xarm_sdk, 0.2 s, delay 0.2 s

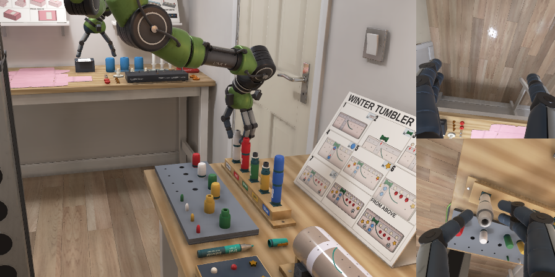R 549 -74 102, 1 0 -100, 36 -93 1, 38, tips 0 -28 146, 12 27 147, -12 27 147. L 253 741 238, 0 0 -100, -100 0 0, 126, tips 0 75 145, 12 -74 147, -12 -74 147. Base. Camera 22 -1178 519, 34 88 -33, 93 -36 2
right.set_servo_cartesian([548.5, -73.7, 101.9, 179.6, -0.3, 21.2])
right.set_gripper_position(256)
right.move_thumb(0.0, -28.1, 145.6)
right.move_index(11.5, 27.1, 146.6)
right.move_middle(-11.5, 26.9, 146.7)
left.set_servo_cartesian([253.4, 741.0, 238.2, 179.9, -0.1, -90.0])
left.set_gripper_position(850)
left.move_thumb(0.0, 75.2, 145.4)
left.move_index(11.5, -74.1, 146.5)
left.move_middle(-11.5, -74.1, 146.5)
base.move(0.0, 0.0, 0.0)

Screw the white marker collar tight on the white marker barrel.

right.set_servo_cartesian([548.8, -73.1, 102.6, 179.8, 0.0, 62.6])
right.set_gripper_position(261)
right.move_thumb(0.0, -28.9, 145.5)
right.move_index(11.5, 27.8, 146.5)
right.move_middle(-11.5, 27.0, 146.6)
left.set_servo_cartesian([253.5, 741.1, 238.0, 179.9, 0.0, -90.0])
base.move(0.0, 0.1, 0.0)
